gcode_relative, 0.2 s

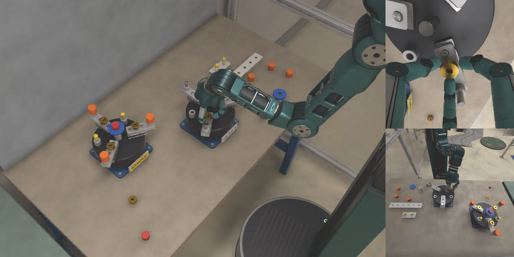R 480 21 138, 0 0 -100, -85 52 0, 32, tips 0 -25 152, 21 12 152, -21 12 152. Camera 120 824 1221, 28 -53 -80, -88 -48 1

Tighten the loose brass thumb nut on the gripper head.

G91 G1 X0.0 Y0.0 Z0.0 A0.0 B0.0 C0.0 S32.0
